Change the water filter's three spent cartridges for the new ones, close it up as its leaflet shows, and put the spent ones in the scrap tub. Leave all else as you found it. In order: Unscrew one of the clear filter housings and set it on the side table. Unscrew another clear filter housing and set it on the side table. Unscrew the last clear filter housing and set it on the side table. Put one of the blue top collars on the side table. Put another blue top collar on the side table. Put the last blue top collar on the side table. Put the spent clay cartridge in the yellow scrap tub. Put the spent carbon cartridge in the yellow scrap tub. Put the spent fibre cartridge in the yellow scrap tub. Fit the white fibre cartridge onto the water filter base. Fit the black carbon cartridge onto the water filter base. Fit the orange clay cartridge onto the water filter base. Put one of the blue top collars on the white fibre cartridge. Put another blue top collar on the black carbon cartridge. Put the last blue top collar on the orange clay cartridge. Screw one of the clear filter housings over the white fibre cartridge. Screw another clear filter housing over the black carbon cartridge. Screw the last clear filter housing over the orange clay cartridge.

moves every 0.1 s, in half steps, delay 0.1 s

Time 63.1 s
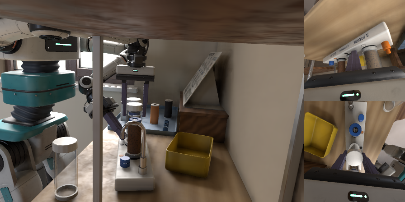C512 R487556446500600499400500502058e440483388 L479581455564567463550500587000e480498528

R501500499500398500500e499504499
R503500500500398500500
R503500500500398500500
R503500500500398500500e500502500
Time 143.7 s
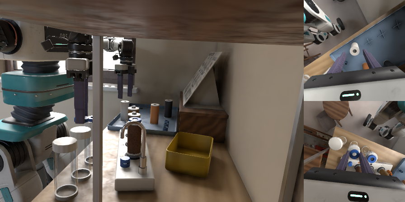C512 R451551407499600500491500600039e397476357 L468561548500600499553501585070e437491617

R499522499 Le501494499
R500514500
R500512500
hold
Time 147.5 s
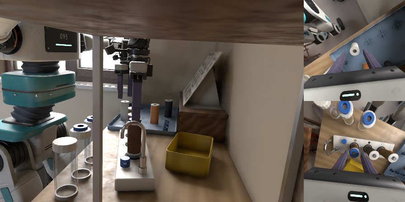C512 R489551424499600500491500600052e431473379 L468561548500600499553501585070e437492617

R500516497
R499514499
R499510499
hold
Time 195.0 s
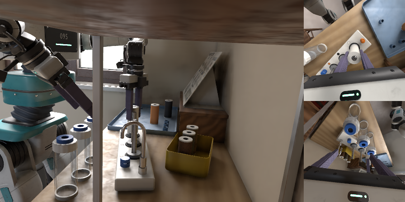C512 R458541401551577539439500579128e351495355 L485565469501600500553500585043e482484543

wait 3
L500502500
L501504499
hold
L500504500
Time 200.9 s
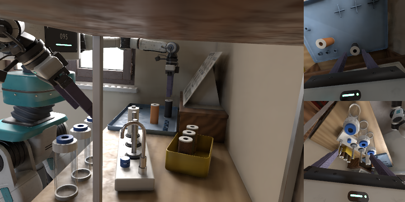C512 R458541400551577539439500579128e351496355 L529561572500600499521501598060e460487600

L500512500
hold
L500500500
hold
L500502500
L500508500
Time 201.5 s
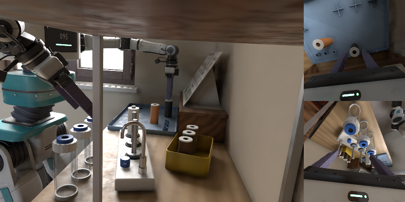C512 R458541400551577539439500579128e351496355 L529563572500600500521500598060e460488600

L501518499
L501532499
L501544499
L504548499e507508493
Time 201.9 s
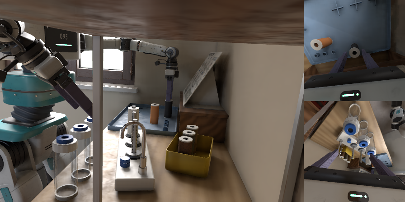C512 R458541400551577539439500579128e351496355 L530567572500600500521500598060e461490600

Re500502500 L504546499
L503536500
L500524500
L500508500
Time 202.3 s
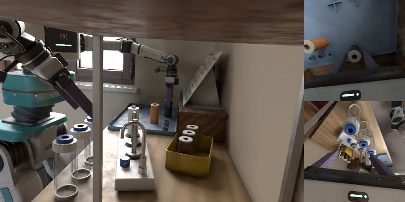C512 R458542400551577539439500579128e351496355 L530577572500600500521500598060e462493598

hold
hold
L501500501500500500495
hold
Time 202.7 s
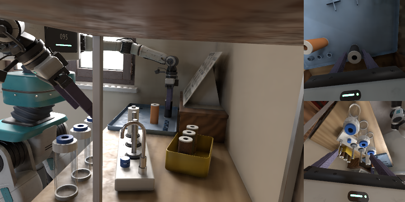C512 R458541400551577539439500579128e351496355 L530578572500600500521500598060e462493598

hold
L499500499500500500495
hold
L500500500500500500495
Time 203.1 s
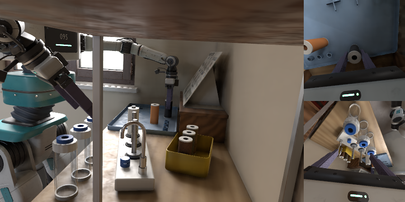C512 R458541400551577539439500579128e351496355 L530578572500600500521500598050e462493598

hold
L500500500500500500495
hold
L500500500500500500495
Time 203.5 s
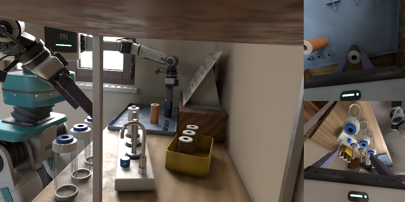C512 R458541400551577539439500579128e351496355 L530578572500600500521500598043e462493598

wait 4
L500492500
L500480500
L500460500e497480503
L499442501
L500426500
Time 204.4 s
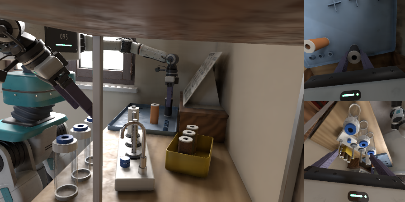C512 R458541400551577539439500579128e351495355 L530574572500600500521500598043e462491599

L500416500
L500408497
L499408490
L494420477500502500500
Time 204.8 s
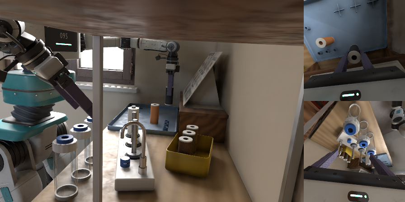C512 R458541400551577539439500579128e351495355 L530556572500600499521500598043e461486600

L487436465
L481452451501504501500
L479464436501508501500e508478486
Re500508500 L476476422500508500500
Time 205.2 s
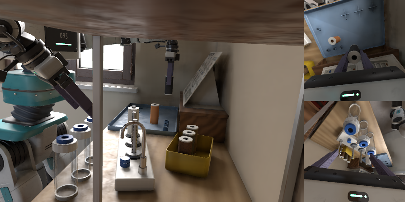C512 R458541401551577539439500579128e351495355 L528541564500600500523500597043e461481598

L471484412499508501500
L471488410499510501500e518484473
L470488408499510501500
L469492410500508500500
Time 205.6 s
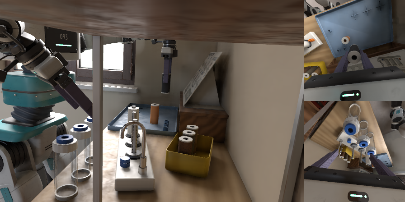C512 R458541400551577539439500579128e351496355 L522537546500600500530500596043e464478594

L466494410500508500500
L467492411499510501500
L466490412499510501500
L467492408497510500500e522482452
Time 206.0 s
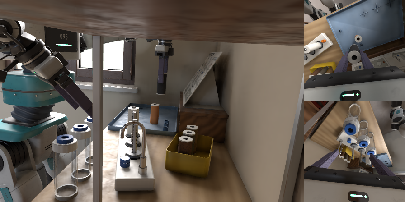C512 R458541400551577539439500579128e351496355 L515535526500600500536500593043e470475586

L471494407499510499500
L471492407500508500500
L467492408499508501500
L469492410499510501500
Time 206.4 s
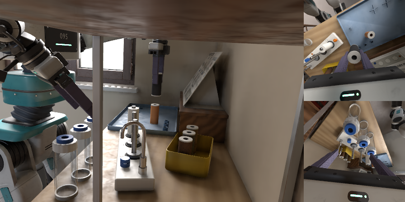C512 R458541400551577539439500579128e351495355 L508534506500600500542500591043e475472573

L470492408499510499500
L469494407499508499500e511484426
L469494407500508500500
L471492407500510500500
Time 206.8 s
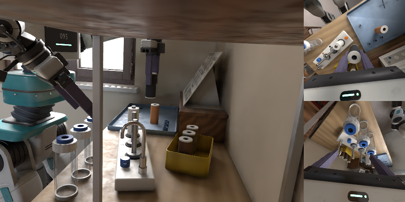C512 R458541400551577539439500579128e351495355 L501532486500600500548500587043e478469557

L471492407497510500500
L470490408497510500500
L469490410499508499500
L471492418499508499500
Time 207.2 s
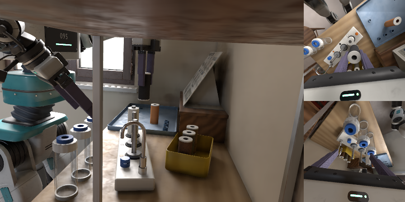C512 R458541400551577539439500579128e351495355 L494531466500600500555500584043e479468539

L477494429499508499500
L483502446500506500500
L486512460500504500500
L490524476
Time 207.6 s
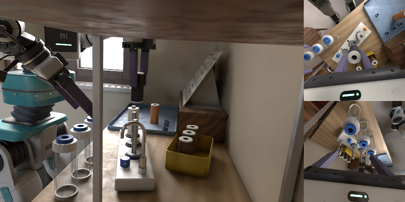C512 R458541400551577539439500579128e351495355 L489530450500600500559500581043e475468523

L496530487
L499526496e501506499
L499518499
L500508500
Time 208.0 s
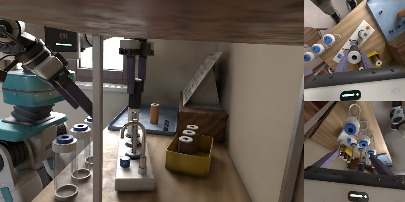C512 R458541400551577539439500579128e351495355 L487535446500600500560500580043e475471520

hold
hold
hold
L500502500
L500506500
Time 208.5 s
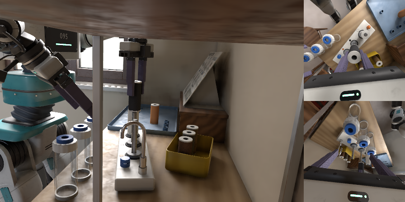C512 R458541400551577539439500579128e351495355 L487536446500600500560500580043e475471520

L500510500
L500510500
L500508500
L500506500
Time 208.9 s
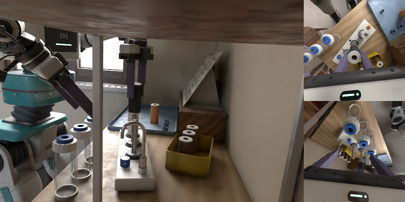C512 R458541400551577539439500579128e351495355 L487539446500600500560500580043e476472520

hold
hold
hold
L500508500
L500518500
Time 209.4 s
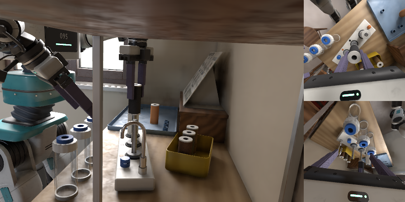C512 R458541400551577539439500579128e351495355 L487539446500600500560500580043e476472520

L500528500
L499536501
L500542503
L501542501
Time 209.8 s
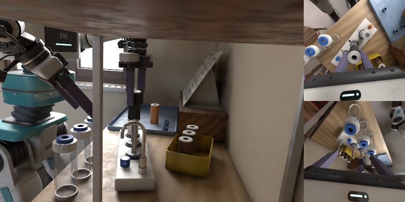C512 R458541400551577539439500579128e351495355 L487546446500600500560500580043e477475521

L501542501
L501540501
L499538501
L499538501
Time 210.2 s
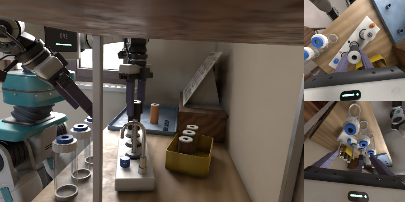C512 R458541400551577539439500579128e351495355 L488555446500600500560500580043e478480521

L499538501
L500538500
L500530500
L499520501
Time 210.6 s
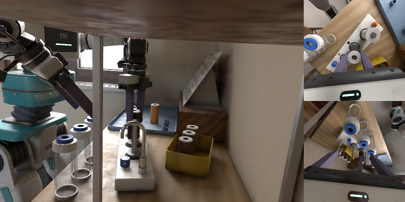C512 R458541400551577539439500579128e351495355 L487564446500600500560500580043e478484520

L499512501
L500510503
hold
hold
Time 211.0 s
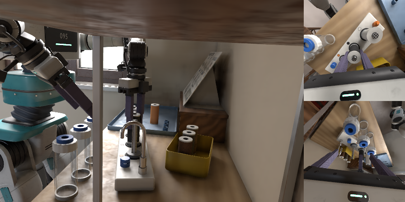C512 R458541400551577539439500579128e351495355 L487566446500600500560500580043e478486520

L499506501
L500508503
L500510503
hold
L499506501
L500504500
hold
hold
L499504501500500500517
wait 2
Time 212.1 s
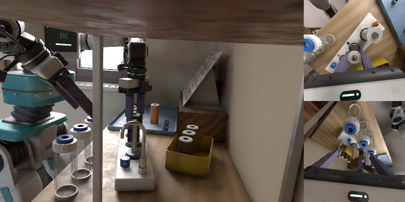C512 R458541400551577539439500579128e351495355 L487566446500600500560500580043e478486520

hold
hold
hold
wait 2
L500490500
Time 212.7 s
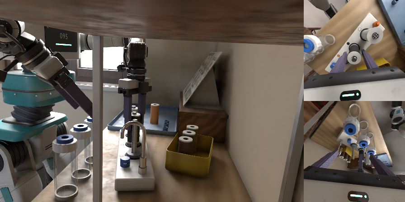C512 R458541400551577539439500579128e351495355 L487567447500600500560500580060e478486520

L501480501
L501468501
L500458500
L501440499
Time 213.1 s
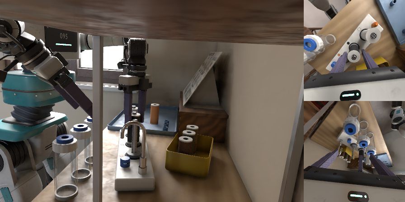C512 R458541400551577539439500579128e351495355 L487563447500600500560500580060e478484521

L500430500
L501430504e493458507
L503438511500500500500
L507452521499500499500
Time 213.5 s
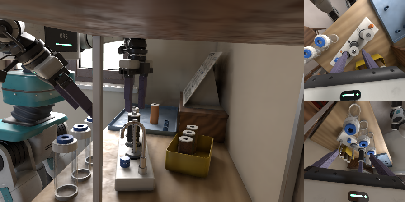C512 R458541400551577539439500579128e351495355 L488549447500600500560500580060e477477521

L509468534499498496500
L513484549497498494500
L517494565497496494500
L520504579497496494500
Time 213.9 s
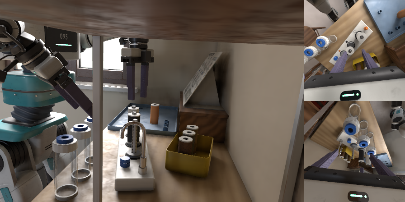C512 R458541400551577539439500579128e351496355 L489541454503600498559500581060e478472530

L520512588496496493500
L522512589496494493500
L522510589496494493500
L522508589496496493500e486500596
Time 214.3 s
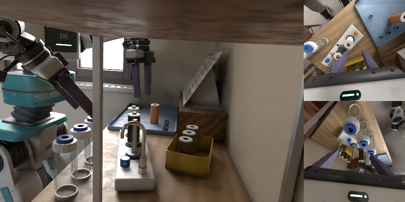C512 R458541400551577539439500579128e351496355 L494542473509599494556500583060e480472551

L523508590496496493500
L524508592496494493500
L523510590497494492500
L523510590497496492500
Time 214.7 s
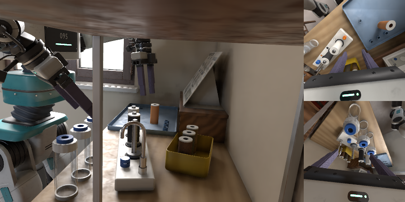C512 R458541400551577540439500579128e351495355 L499544492515598491553500585060e476473572

L522508592494496492500
L522508592494494492500
L523508590497494492500e445518575
L523508590497496492500
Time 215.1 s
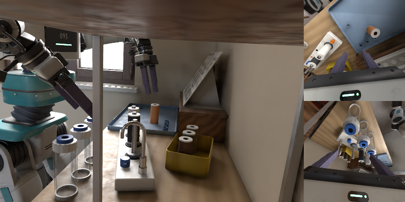C512 R458541401551577540439500579128e351495355 L504546512522597487550500587060e466479592

L522510586496496493500
L519516575497496494500
L516522558497496494500
L511530542499496496500
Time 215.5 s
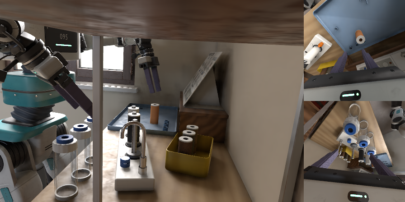C512 R458541401551577539439500579128e351496355 L509549531528595485547500588060e453484606

L509540531500498497500
L506548520
L503552508
L500542503
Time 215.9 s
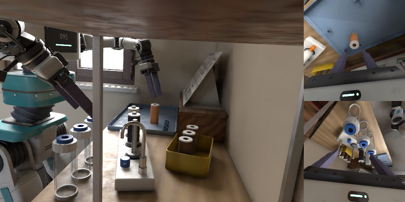C512 R458541400551577539439500579128e351496355 L511557538530594484546500589060e448488610

L500526500e503498497
L500512500
hold
hold
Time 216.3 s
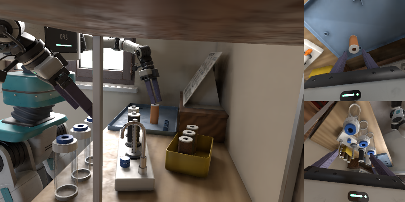C512 R458541400551577539439500579128e351496355 L511564538530594484546500589060e449489610

hold
L500508500
L500518500
L501530499
L501538499
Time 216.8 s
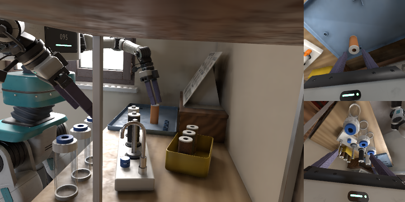C512 R458541400551577539439500579128e351496355 L511565538530594484546500589060e449489610

L501544499
L503544497
L501536499
L500524500
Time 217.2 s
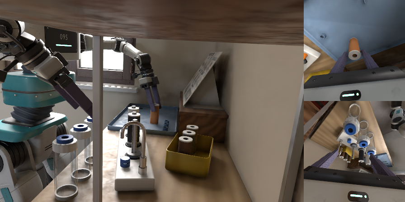C512 R458541400551577539439500579128e351496355 L511575538530594484546500589060e451491609

hold
L501502501
hold
hold
L500500500499500499495
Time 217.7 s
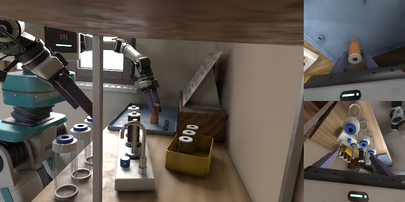C512 R458541400551577539439500579128e351496355 L512578538530594484546500589060e451492608

hold
L500500500500500500500
L499500499500500500495
hold
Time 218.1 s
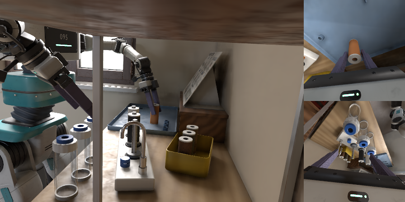C512 R458541400551577539439500579128e351496355 L512578538531594484546500589055e451492608

L500500500500500500495
hold
L500500500500500500495
hold
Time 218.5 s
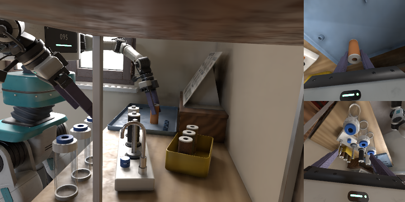C512 R458541400551577539439500579128e351496355 L511578538531594484546500589044e451492608

hold
hold
L500500500500500500495
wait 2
L500490500
L500480500
L500462500
L499444499
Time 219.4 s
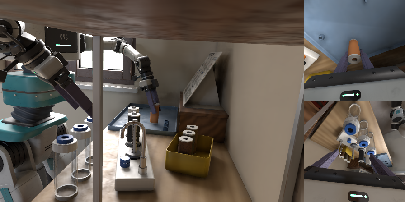C512 R458541400551577539439500579128e351496355 L511576538531594484546500589044e451492609

L499426499
L499414501
L500406500e494476503
Re500498500 L501404496
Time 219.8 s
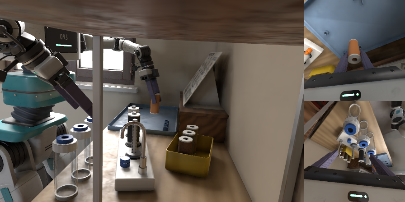C512 R458541400551577539439500579128e351496355 L511561538531594484546500589044e448489610

L500412489e507474493
L496422479501502501500
L493434465500504500500
L491450452500506500500
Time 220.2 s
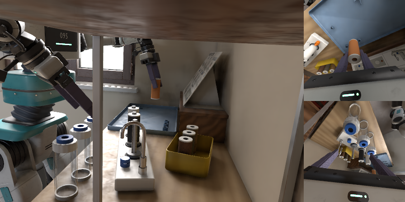C512 R458541400551577539439500579128e351495355 L511541536531594484546500589044e449483609

L491462435500508500500e537468463
L488470421500508500500
L484480411500510500500
L483488407500510500500
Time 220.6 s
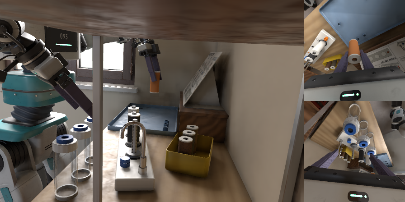C512 R458541400551577539439500579128e351496355 L509532522530594483551500586044e457477601

L484496402499510499500
L485498401497510500500e544476431
L485498404499510501500
L485494407499512499500
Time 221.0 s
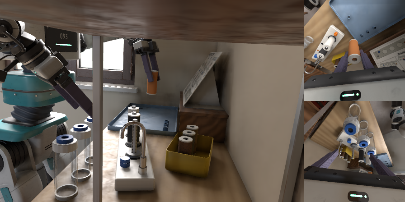C512 R458541400551577539439500579128e351495355 L505531501528594481557500582044e468472587

L483496410499512499500
L483494410499510499500e525482424
L483496407500510500500
L483498404500510500500
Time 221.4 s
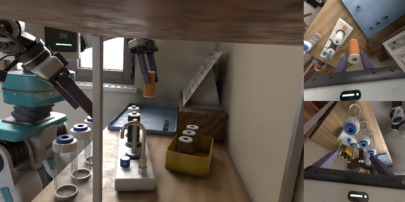C512 R458541401551577539439500579128e351495355 L501530481527594478564500577044e475468570

L483500404497510500500
L484498405497510500500
L485494404499512499500e501494414
L485494404499512499500
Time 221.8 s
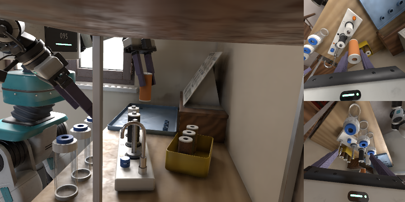C512 R458541400551577539439500579128e351495355 L498530460524594476569500572044e478467551

L484494405499510499500
L483494410499510499500
L483494415499510499500
L486496421499508499500
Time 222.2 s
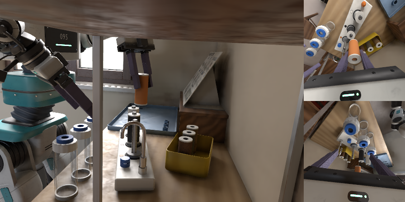C512 R458541400551577539439500579128e351496355 L494529439523594475575500566044e477467531

L488502438500506500500
L490512456500506500500
L496522473
L499530484
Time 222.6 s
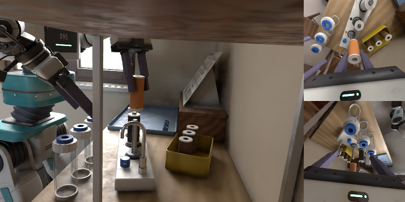C512 R458541400551577539439500579128e351496355 L491530425521594474578500562044e473469517

L499528493
L499520496
L500510500
L500504500
